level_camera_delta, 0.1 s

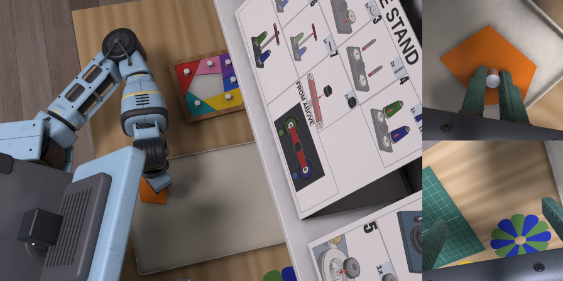R 7 1113 111, 0 100 0, -1 0 100, 110. L -78 1372 491, 0 100 0, -61 0 79, 15. Base. Camera 1399, 5 91 41, 100 -6 0

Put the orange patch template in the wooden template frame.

L500497500500500500485
